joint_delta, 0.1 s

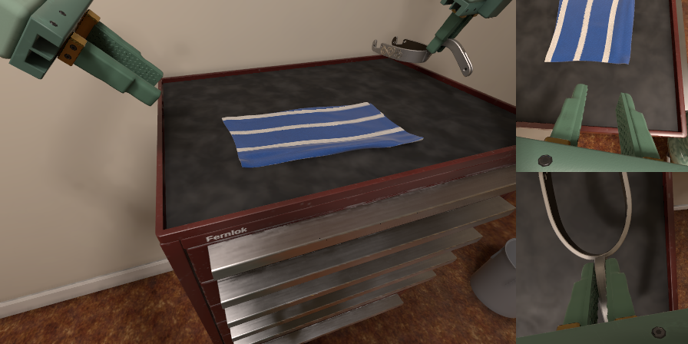R joints 133 49 -72 38 121 -126 25, 685 -544 92, 33 2 -94, 13 -99 2, 9. L joints 114 25 -50 95 138 -108 9, 566 17 123, 5 -66 -75, -98 11 -17, 30. Torso joints 88. Camera 277 -25 229, 70 -22 -68, -29 -96 0

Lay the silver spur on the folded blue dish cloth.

R491545486630584475519491 L498501500501499501499500 T501
